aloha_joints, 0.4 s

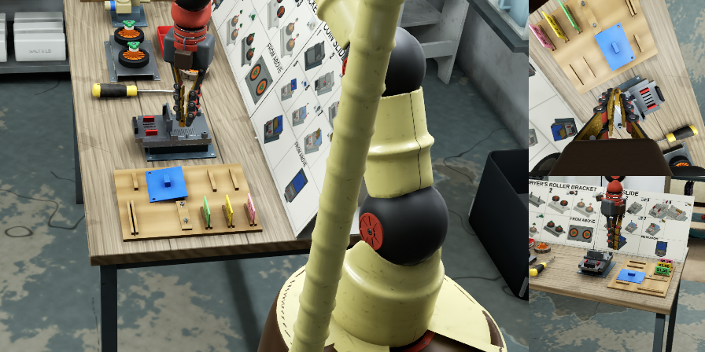R joints 0 29 22 79 -1 50 -134, 673 -25 123, 0 0 -100, 71 70 0, 9. Torso joints 254. Base. Camera -655 734 1113, 65 -48 -60, -53 -84 10
[0.003, 0.504, 0.382, 1.387, -0.023, 0.873, -2.335, 0.07, 0.254, 0.000, 0.000, 0.000]

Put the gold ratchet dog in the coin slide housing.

[0.021, 0.539, 0.371, 1.347, -0.020, 0.888, -2.644, 0.00, 0.254, 0.000, 0.000, 0.000]
